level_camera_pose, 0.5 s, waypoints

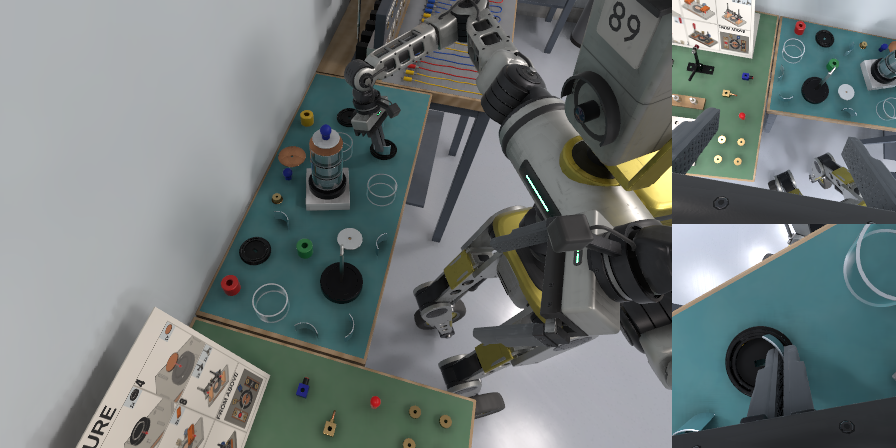R 114 824 781, 29 94 -18, -52 0 -85, 3. L 182 442 199, -56 80 21, 35 0 94, 110. Base. Camera 867, 0 84 54, 100 1 0
R529706445529594482448500415003 L545610300444580521535500594110 B500500500

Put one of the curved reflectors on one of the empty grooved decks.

R528708446530594482449500414000 L545610300444581520534500594110
